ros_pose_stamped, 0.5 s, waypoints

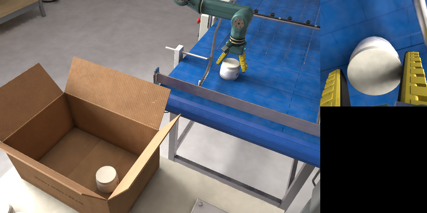R 60 261 275, 0 0 -100, -1 -100 0, 92. Base. Camera 1154 498 1010, -64 -36 -68, -49 87 0
pose: {position: {x: 0.0603, y: 0.2613, z: 0.2754}, orientation: {x: 1.000, y: -0.005, z: -0.001, w: 0.002}}
gripper: {position: 0.0920}
base: {forward: 0.0000, left: 0.0000, turn_left: 0.000}

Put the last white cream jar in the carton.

pose: {position: {x: 0.0605, y: 0.2613, z: 0.2603}, orientation: {x: 1.000, y: -0.005, z: -0.001, w: -0.002}}
base: {forward: 0.0001, left: 0.0000, turn_left: 0.000}
